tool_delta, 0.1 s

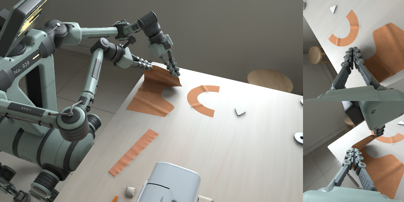R -14 664 957, 72 59 37, 29 23 -93, 1. L 105 668 911, 48 85 -22, -73 25 -64, 1. Camera 768, 0 67 74, 100 -1 0

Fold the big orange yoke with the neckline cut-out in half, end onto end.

R479540477500505516499 L521545509510493506499
